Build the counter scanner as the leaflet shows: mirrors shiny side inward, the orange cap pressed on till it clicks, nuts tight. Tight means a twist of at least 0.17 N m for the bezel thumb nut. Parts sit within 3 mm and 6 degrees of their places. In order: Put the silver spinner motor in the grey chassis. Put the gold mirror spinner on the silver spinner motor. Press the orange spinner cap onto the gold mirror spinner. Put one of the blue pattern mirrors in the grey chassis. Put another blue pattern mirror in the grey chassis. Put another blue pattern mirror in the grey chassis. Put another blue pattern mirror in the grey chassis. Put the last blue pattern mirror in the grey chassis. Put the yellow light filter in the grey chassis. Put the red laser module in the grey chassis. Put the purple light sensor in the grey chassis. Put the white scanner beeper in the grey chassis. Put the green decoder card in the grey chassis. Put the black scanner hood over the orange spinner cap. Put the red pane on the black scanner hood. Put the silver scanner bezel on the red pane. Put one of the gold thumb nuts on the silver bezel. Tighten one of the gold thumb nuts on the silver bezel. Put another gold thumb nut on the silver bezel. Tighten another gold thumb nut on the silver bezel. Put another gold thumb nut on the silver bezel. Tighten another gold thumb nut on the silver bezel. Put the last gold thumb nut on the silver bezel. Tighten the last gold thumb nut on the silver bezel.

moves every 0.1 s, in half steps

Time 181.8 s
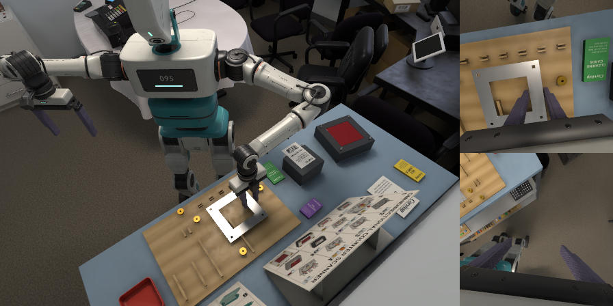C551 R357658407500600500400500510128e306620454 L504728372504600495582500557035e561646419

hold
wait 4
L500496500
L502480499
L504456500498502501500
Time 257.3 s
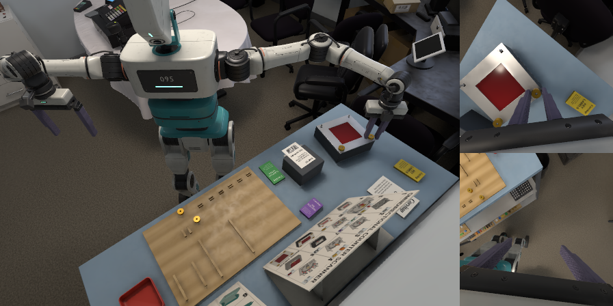C551 R357658407500600500400500510128e307621454 L631712432500600500600500494029e575637481

L500500500500384500500
L500500500499384498500
L500500500499386498500
L498500501500386500500e499500503
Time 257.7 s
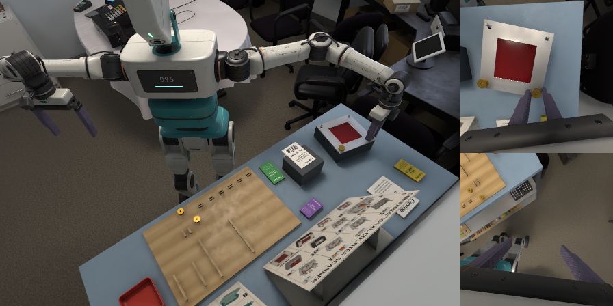C551 R357658407500600500400500510128e307621454 L631712432500600500576500565029e575637482

L500500500500384500500
L500502500500384500500
L500500500500384500500e500502500
L500500500500384500500
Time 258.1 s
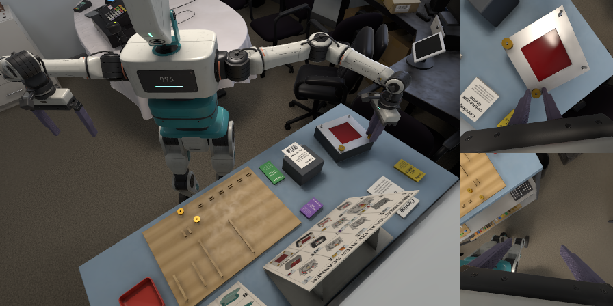C551 R357658407500600500400500510128e307621454 L631712432500600500488500599029e575637482

L500500500500386500500
L500500500500386500500
L499500498499384498500e501500502
L500500500500384500500
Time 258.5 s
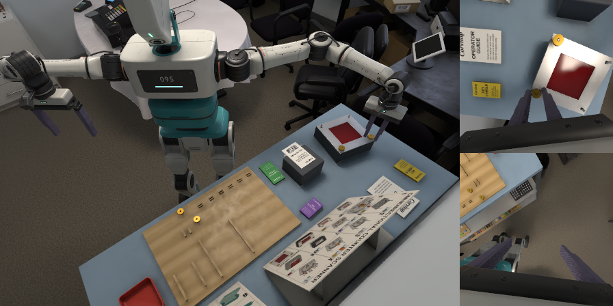C551 R357658407500600500400500510128e307621454 L631712432500600500416500554029e575636482

L500500500500384500500
L500500500500384500500e500498500
L500500500500394500500
L500500500500434500500
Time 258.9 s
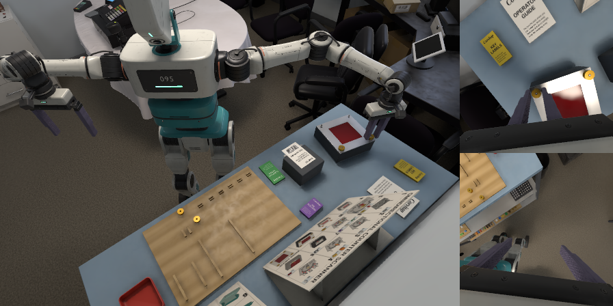C551 R357658407500600500400500510128e307620454 L631712432500600500403500477029e575636482

L500500500500476500500
hold
hold
L500500500500500500484
hold
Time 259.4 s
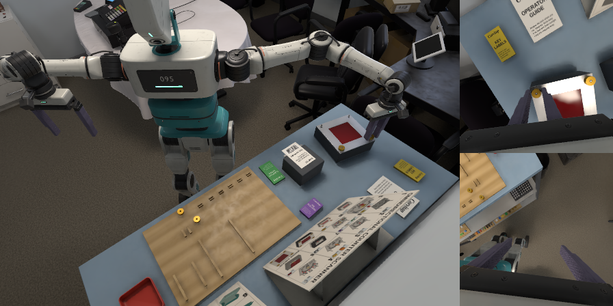C551 R357658407500600500400500510128e307621454 L631712432500600500404500473029e575635482

hold
hold
hold
hold
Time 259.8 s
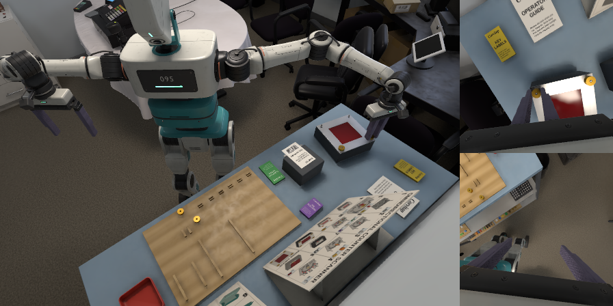C551 R357658407500600500400500510128e307621454 L631712432500600500404500473023e575635482

L500500500500506500500
L500500500500526500500
L500500500500550500500
L500500500500580500500e502506499
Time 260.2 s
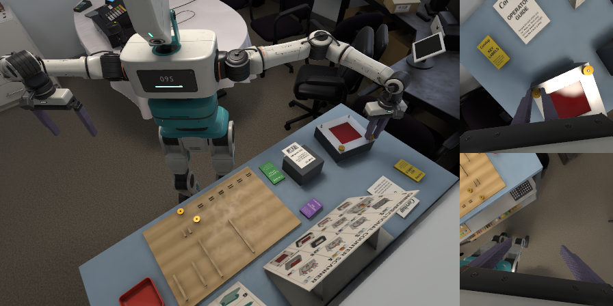C551 R357658407500600500400500510128e307621454 L631712432500600500400500500022e575635482

L500500500500604500500
L500500500500614500500
L500500500500614500500e502506499
L500500500500616500500
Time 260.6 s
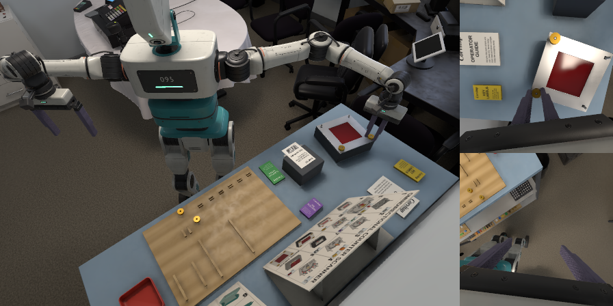C551 R357658407500600500400500510128e307621454 L631712432500600500434501575022e575636482

L500500500500616500500
L500500500500616500500e500502500
L500500500502616499500
L498500501502616499500e502506499
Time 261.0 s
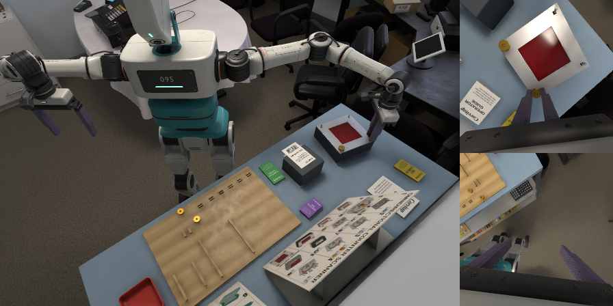C551 R357658407500600500400500510128e307621454 L631712432500600500516500599022e575636482

L498500501500616500500
L498500501500616500500
L498500501500616500500e502504499
L498500501500616500500
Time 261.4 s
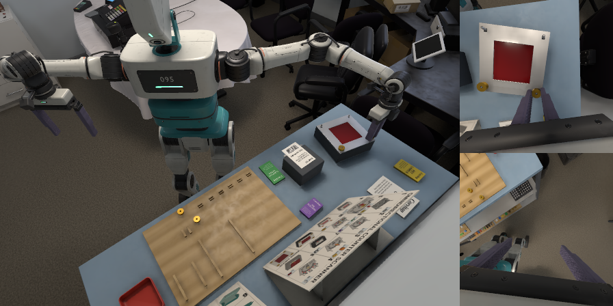C551 R357658407500600500400500510128e307621454 L631712432500600500580500560022e575637482

L500500500502616499500
L500500500502616499500e500504500
L500500500500616500500
L500500500500616500500
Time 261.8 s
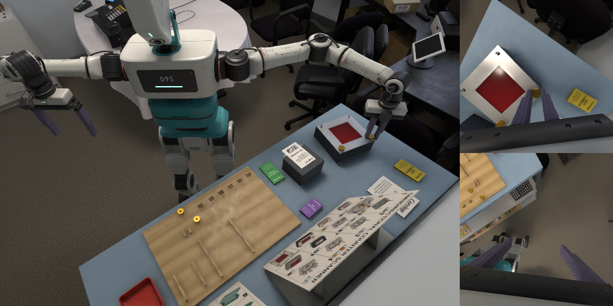C551 R357658407500600500400500510128e307621454 L631712432500600500597500476022e575638482

L500500500500616500500e502506499
L500500500500616500500
L500500500500616500500
L500500500500616500500
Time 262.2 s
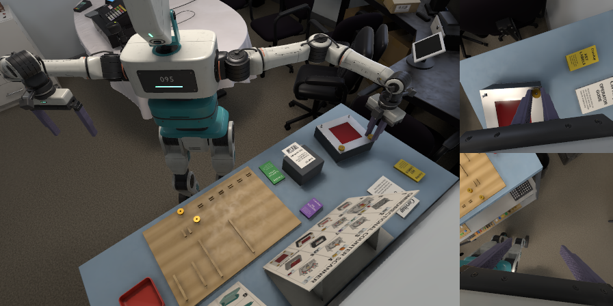C551 R357658407500600500400500510128e307621454 L631712432500600500533500406022e575638482

L500500500500616500500e502506499
L500500500500616500500
L500500500500606500500
L500500500500566500500
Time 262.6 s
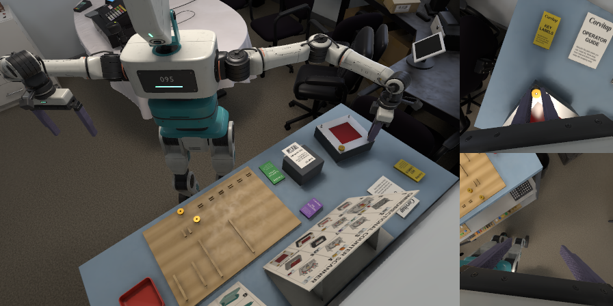C551 R357658407500600500400500510128e307621454 L631712432500600500456500410022e575638482

L500500500500524500500
hold
hold
L500500500500498500515
L500500500500492500507
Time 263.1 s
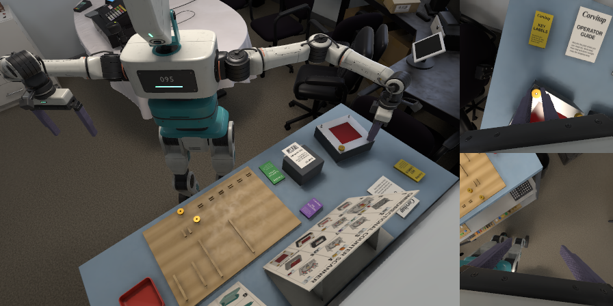C551 R357658407500600500400500510128e307621454 L631712432500600500452500412022e575638482

L500500500500472500500
L500500500500448500500e502504499
L500500500500420500500
L500500500500396500500
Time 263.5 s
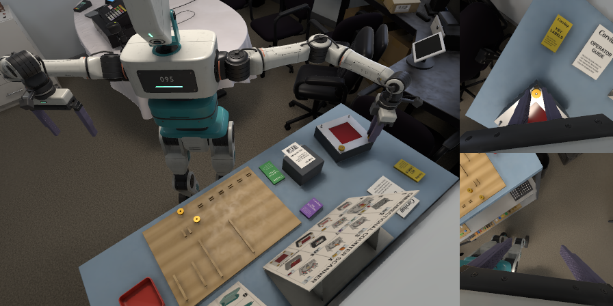C551 R357658407500600500400500510128e307621454 L631712432500600500488500401029e575638482

L500500500500386500500e499500503
L500500500500384500500
L500500500500384500500
L500500500500386500500e500498500
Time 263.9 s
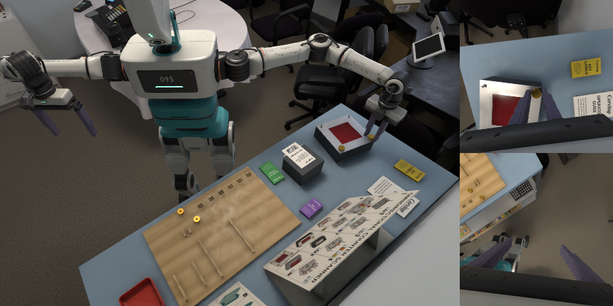C551 R357658407500600500400500510128e307621454 L631712432500600500560500420029e575638482

L500500500500386500500
L500500500500384500500e499504503
L500500500500384500500
L500500500500384500500
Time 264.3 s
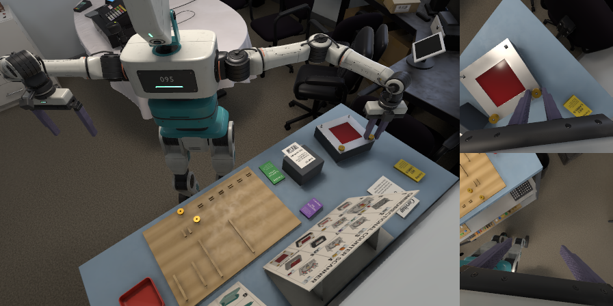C551 R357658407500600500400500510128e307621454 L631712432500600500600500495029e575638482

L500500500500384500500
L500500500499384498500e500502504
L500500500499386498500
L500500500498386501500
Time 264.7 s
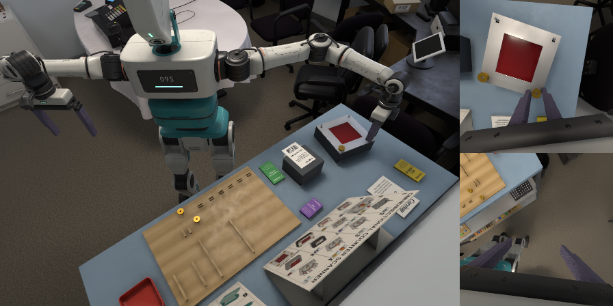C551 R357658407500600500400500510128e307621454 L631712432500600500560500580029e575637482

L500500500500384500500e501498497
L500500500500384500500
L500500500500384500500
L501500502500384500500e499500503
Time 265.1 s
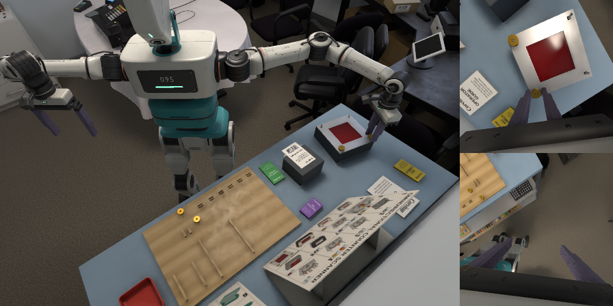C551 R357658407500600500400500510128e307621454 L631712432500600500476500597029e575636482

L499500498500386500500
L500500500500386500500
L500500500500384500500e500500500
L500500500500384500500
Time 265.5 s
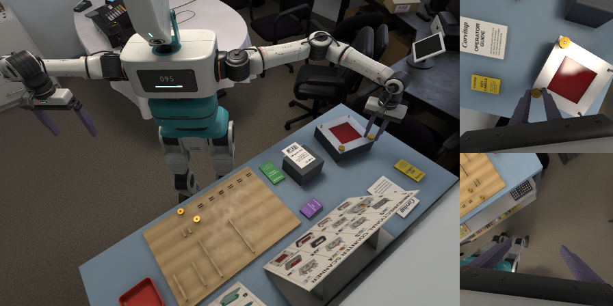C551 R357658407500600500400500510128e307621454 L631712432500600500410500544029e575636482

L500500500500384500500
L500500500500392500500e500500500
L500498500500434500500
L500500500498476501500
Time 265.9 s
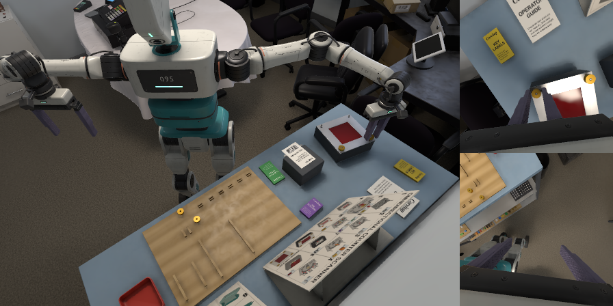C551 R357658407500600500400500510128e307620454 L631712432500600500403500474029e575636482

hold
hold
L500500500500502500484
hold
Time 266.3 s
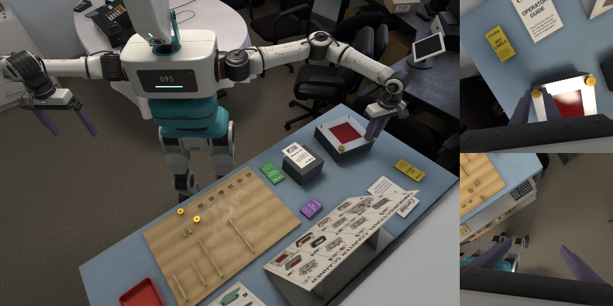C551 R357658407500600500400500510128e307621454 L631712432500600499404500472029e575636482

hold
hold
hold
hold
L500500500500504500500
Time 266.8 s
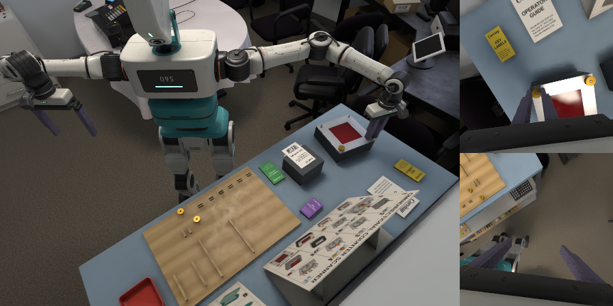C551 R357658407500600500400500510128e307621454 L631712432500600499404500472022e575636482

L500500500500524500500
L500500500502550499500
L500500500502582499500
L500500500500604500500
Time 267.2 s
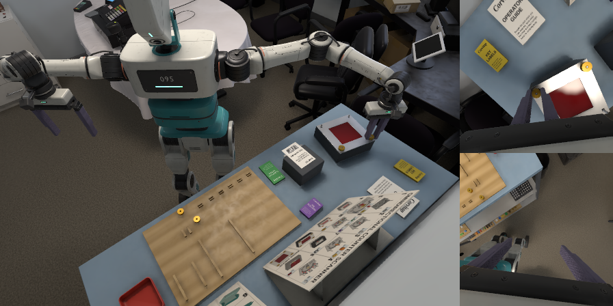C551 R357658407500600500400500510128e307621454 L631712432500600500400500509022e575636482

L500500500500614500500e502506499
L500500500500616500500
L500500500500616500500
L500500500500618500500e499506503
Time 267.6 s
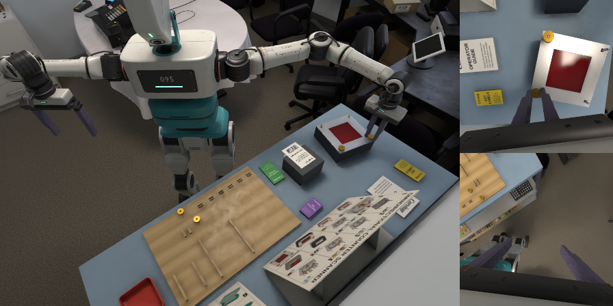C551 R357658407500600500400500510128e307621454 L631712432500600500443500582022e575636482

L500500500500618500500
L500500500500616500500
L498500501500616500500e502504499
L498500501500616500500
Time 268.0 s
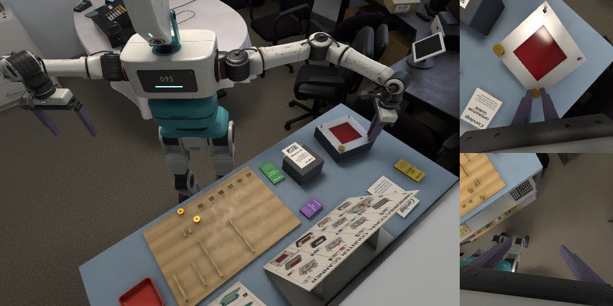C551 R357658407500600500400500510128e307621454 L631712432500600500527500596022e575637482

L498500501500618500500
L498500501500618500500e499504503
L500500500500616500500
L500500500500608500500
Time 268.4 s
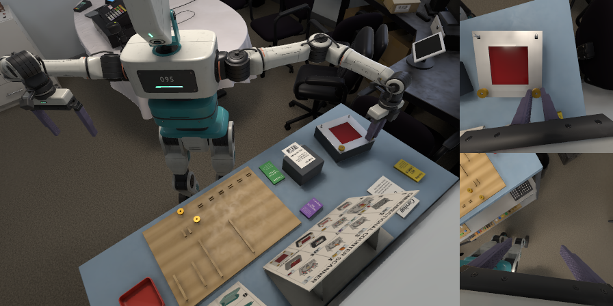C551 R357658407500600500400500510128e307621454 L631712432500600500592500540022e575638482

L500500500500568500500
L500500500500524500500
hold
hold
